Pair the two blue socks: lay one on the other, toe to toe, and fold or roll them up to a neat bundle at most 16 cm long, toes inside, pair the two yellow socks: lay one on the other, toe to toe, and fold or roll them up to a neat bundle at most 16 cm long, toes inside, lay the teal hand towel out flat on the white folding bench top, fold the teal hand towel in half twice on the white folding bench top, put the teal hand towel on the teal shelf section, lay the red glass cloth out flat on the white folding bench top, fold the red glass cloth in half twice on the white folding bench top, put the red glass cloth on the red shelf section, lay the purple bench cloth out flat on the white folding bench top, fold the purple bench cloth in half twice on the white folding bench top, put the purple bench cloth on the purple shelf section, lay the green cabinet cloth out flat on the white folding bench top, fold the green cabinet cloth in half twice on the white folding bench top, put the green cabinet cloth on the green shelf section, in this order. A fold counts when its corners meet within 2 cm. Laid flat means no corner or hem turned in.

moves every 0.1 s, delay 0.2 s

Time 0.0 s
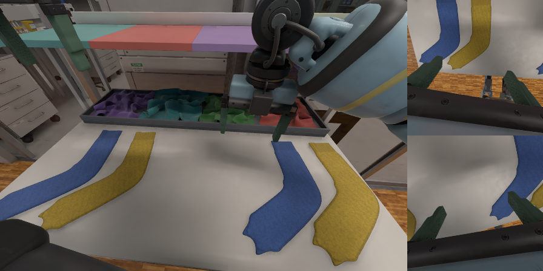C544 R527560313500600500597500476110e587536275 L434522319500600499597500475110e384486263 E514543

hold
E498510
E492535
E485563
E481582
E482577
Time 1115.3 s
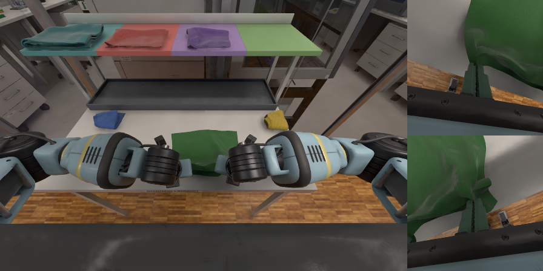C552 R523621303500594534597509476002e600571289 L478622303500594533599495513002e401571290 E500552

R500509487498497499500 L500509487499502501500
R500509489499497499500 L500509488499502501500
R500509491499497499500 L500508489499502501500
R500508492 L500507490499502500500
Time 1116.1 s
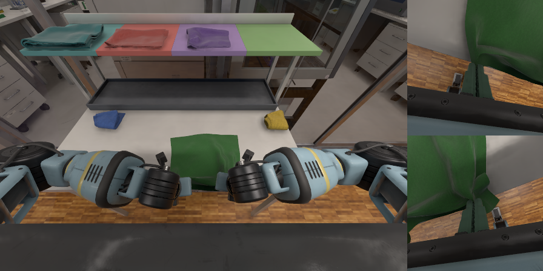C552 R523628294500595531598505483002e600576287 L478629293501595530600497508002e401577287 E500552

hold
hold
R500500500500500500514 L499500500500500501514
R501500500501500500515 L498500500
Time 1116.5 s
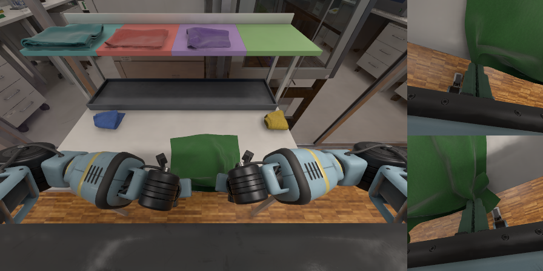C552 R523629294500595530598505483002e600577287 L478629292501595530600497507002e401577287 E500552

L498500500
R502500500500500500508 L497500499500500500509
R502500500 L497500499
R503500500500500500513 L497500499500500500512
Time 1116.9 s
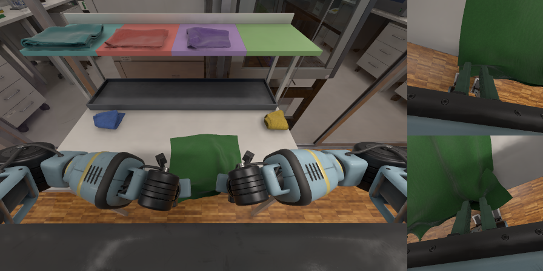C552 R524629294500595531598506483023e600577286 L477629292500595530600498507023e401577287 E500552

R504499500501499500500 L496499499
R504497499501499500512 L496497499500500500513e496495501
R504494499501498499500e503493502 L496495500501501500500
R504492500501497499503 L496493500502501501503
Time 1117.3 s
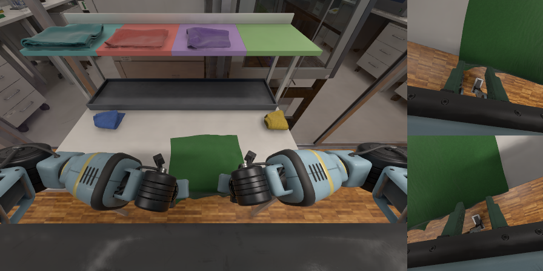C552 R525628294500595532599506484045e601576286 L475629291500595530600498507044e400577286 E500552

R503490500502497499500 L497489501502501501500
R502488501502498499504 L498486502502501500503
R502485503502498499500 L498484504502501500500
R502485504502497499503 L498484504501501501504
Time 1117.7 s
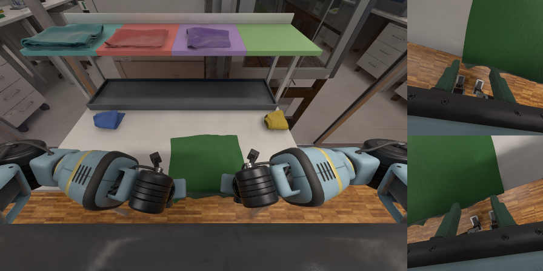C552 R526624294500594534599505488057e603574286 L474625292500594533600498506056e399574287 E500552

R502488503 L499486504501501501500
R501491502501499499500 L499490503
R500495501 L499495502501500500500
hold
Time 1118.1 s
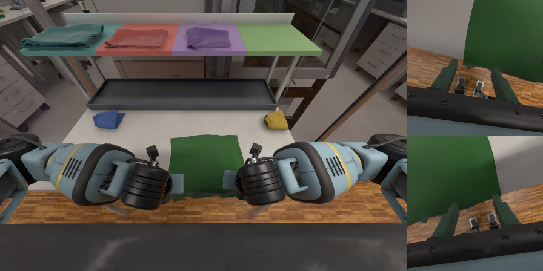C552 R527619295500593536600504491060e603570287 L473619293500594535600499504060e398571288 E500552

hold
hold
R500500507500499500505 L501501506500500500505
R499501514 L502501514
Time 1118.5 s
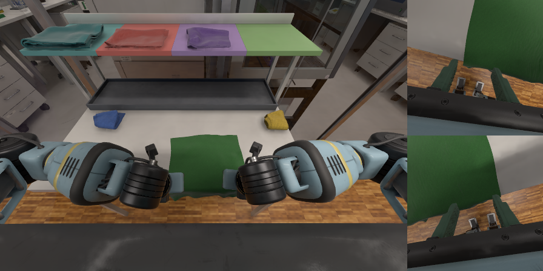C552 R527618295500593536600503491060e603570288 L473618294500594535600499504060e398570288 E500552

R499501524501499499500e501492502 L502501524501500500500e500493503
R499502532502498498500e501490503 L502502532502500501500e500491504
R499502539502497498500e500491503 L502502539503500501500e501492504
R499503542502497499505e499493503 L503502541502500501505e503494504
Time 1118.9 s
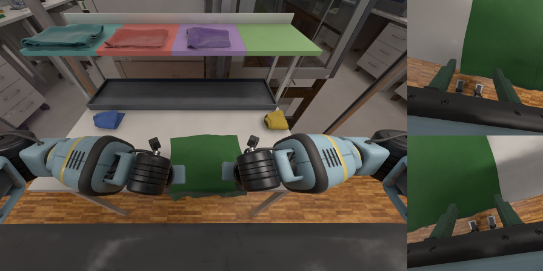C552 R527618303501593537600502493065e603568288 L474618301499593536600499504065e398569289 E500552

R499503542502497499500e498495503 L503503541502500500500e504496504
R498503539502497500500e496496504 L503503538502500500500e505497504
R498505539e495497504 L503505537502500500500e506498504
R499507538501498500500 L503506536e508499504
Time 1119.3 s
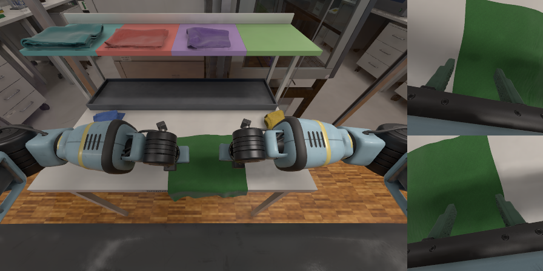C552 R526620320501592540600500497070e603565290 L475620318498592539600500505070e399566291 E500552

R499508539501497500500 L502508537501499500500e509500504
R498511539 L502510536501498500500e511502505
R498512537501498500500 L502512534e511503504
R498512534501498500500 L502512531501499500500e512504504
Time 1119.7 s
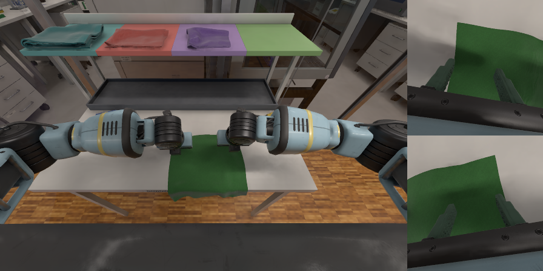C552 R526623337500591541600500501070e600564291 L476623334497592540600500506070e403565293 E500552

R499511526 L501511524e510504503
R499512518501499501500 L501512518501499500500e508505502
R499511511 L500510511e505504501
R500510506 L500510506
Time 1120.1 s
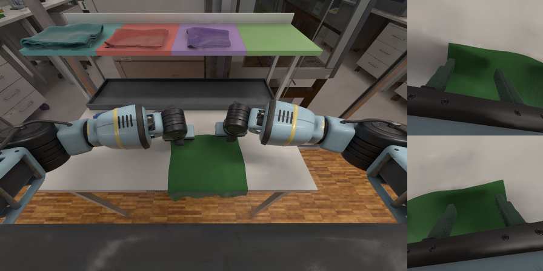C552 R525628350499591541600500503070e595565293 L477628346497591541600500507070e408567294 E500552

R500510504 L500510503
R500509503 L500510503
R500509502 L500509502
R500508502 L500507502
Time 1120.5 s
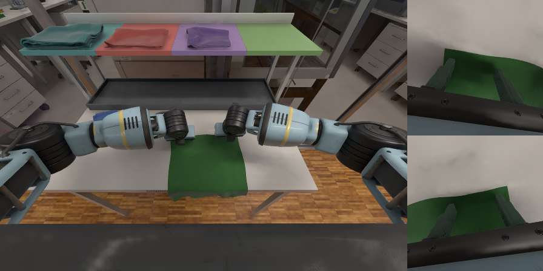C552 R525632353498591542600501503070e593567294 L477632349497591541600500508070e410569294 E500552

R500506502 L500505502
R500503501 L500503501
R500502500 L500502500
hold
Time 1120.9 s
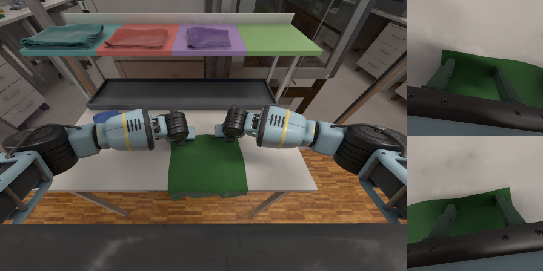C552 R525635354498591542600501503070e592569293 L477635350497591541600500508070e411570294 E500552

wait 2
R500502501 L500502501
R500503503500500500500 L500502503
R500503505 L500502506
R500503507 L500503509501501500500
R501503509500501500500 L500503511
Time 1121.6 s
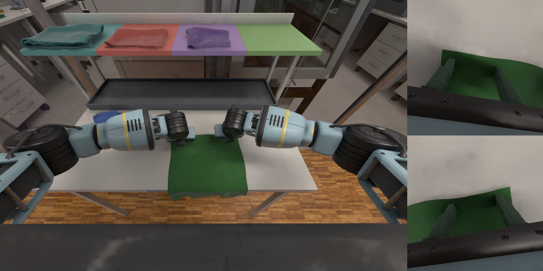C552 R525635355499591542600500503070e591569294 L477635351497591541600500508070e411570295 E500552

R501504510501501500500 L500503512
R501504511 L499503513501501500500
R502505512501501500500 L499503514
R501505513 L499503515501501500500
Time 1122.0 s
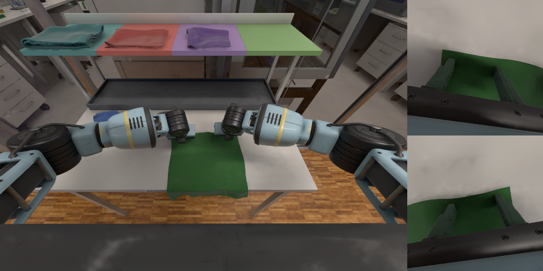C552 R525635358499590543600500503070e590569294 L477635355497591542600500507070e412570295 E500552

R501505513501501500500 L500503515
R501505512 L500503514501501500500e506497502
R502505511 L500503514
R501505511501501500500 L500503514501501500500
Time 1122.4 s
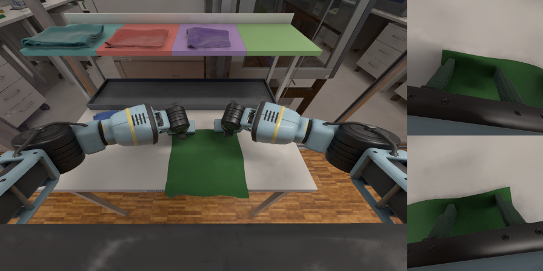C552 R525635363499589545600500502070e588569295 L477635360498590544600500505070e414570296 E500552

R501505511 L500503513
R501505511 L500503513501501500500
R502505513501500500500 L500503515501502500500
R501505513 L500503516501502500500
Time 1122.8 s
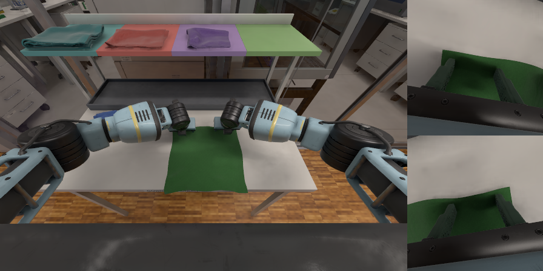C552 R525635367500589546600500501070e585570296 L477635366498589545600500504070e417570297 E500552

R501505512501501500500 L500503515
R501506512e492498503 L500503514501501500500
R501506511 L500503514501502500500
R501506510 L500503512
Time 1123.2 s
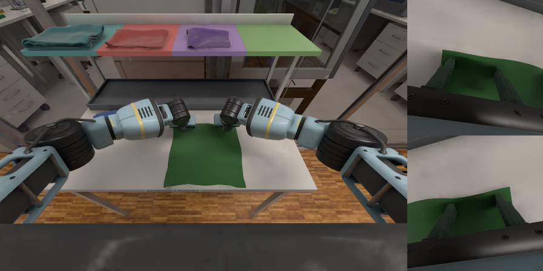C552 R526635372500588547600500500070e582570297 L478635371499589546600500501070e420570298 E500552

R501505508500501500500 L500503510
R501505506 L499503508
R501505504 L499503505500501500500
R501505503500500500500 L500503503
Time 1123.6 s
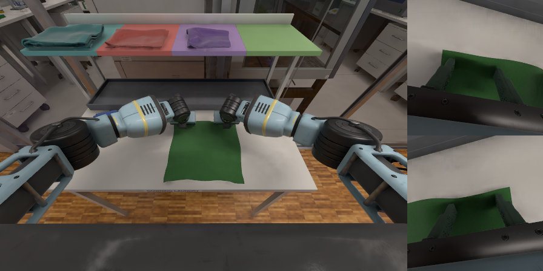C552 R526635376500588548600500500070e580569298 L478635376500588547600500500070e423569298 E500552

hold
hold
hold
R501503500 L500501501
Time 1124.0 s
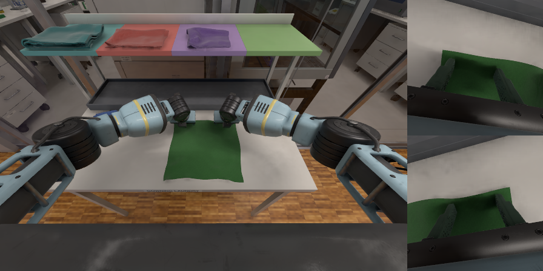C552 R526635377500587549600500500070e579569298 L478635377500588548600500499070e423569298 E500552

R501500500 L500498500
R500496499 L499494500
R500490498 L499489499501500499500
R499487497 L499487498e494491501
R500488497500500500503 L499488498500500500503e495491502
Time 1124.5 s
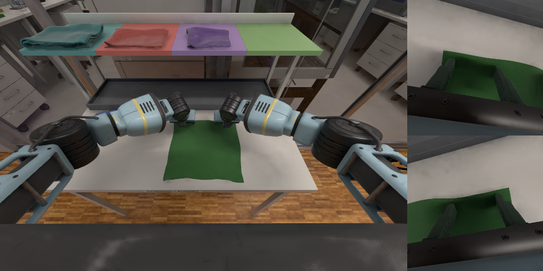C552 R526634376500588548600500499070e580568297 L477633376501588548600500499070e423569298 E500552

R500490496 L500489498e496493501
R501493495499499499495 L499493495500501501494
R501492494500496498500 L498492494500504502500
R502494492500493497497 L497494491499507503495
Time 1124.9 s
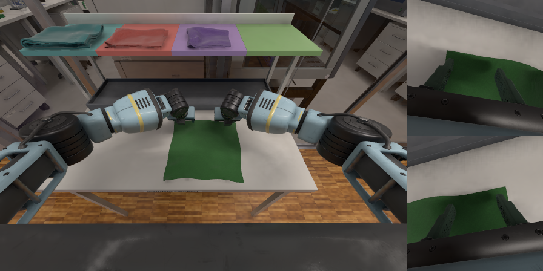C552 R526629374500588548600500500073e582566297 L477628375501588548600500498073e420566298 E500552

R503493490499490495500 L497493490499509505500
R504493488499488494500 L497493489500511506500
R504495487499487494500 L496495487500513506500
R504495486499485493496 L495495485499515507495
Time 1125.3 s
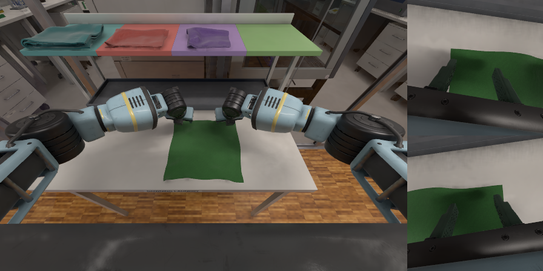C552 R527625371500588548599494512064e586564297 L476625372501588548599506488065e416564298 E500552

R504494485499484492500 L495495485499516508500
R504495485499484492500e513489498 L496495485499517508500
R505496485499483492500 L496496484499517508500e487489498
R505496486499483493495 L495497484499517508496
